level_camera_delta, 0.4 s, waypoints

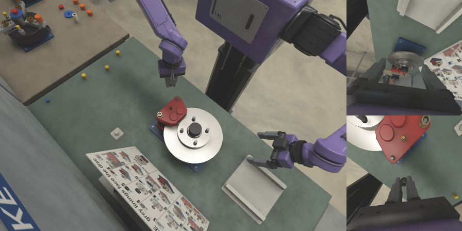R 23 719 499, 0 100 0, -98 0 -20, 16. L 320 689 219, -56 77 32, -51 0 -86, 94. Base. Camera 888, 4 90 44, 100 -5 0

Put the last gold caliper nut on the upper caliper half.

R514496473500458500494 L500500500 B500500500
